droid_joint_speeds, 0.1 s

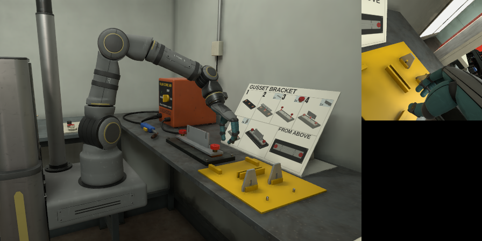R joints -30 5 -43 111 -37 60 90, 419 -174 109, -1 1 -100, 8 -100 -1, 23, tips 13 21 105, 18 57 106, 3 57 105. Torso joints 470. Base. Camera -94 -807 336, 47 86 -21, 88 -47 1

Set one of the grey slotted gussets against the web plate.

[0.45, 0.47, -0.32, -0.25, 0.48, -0.45, -0.69, 0.71, 0.000, 0.000, 0.000, 0.000, 0.000, 0.000, 0.000, 0.000, 0.000, 0.000, 0.000, 0.000, 0.00]
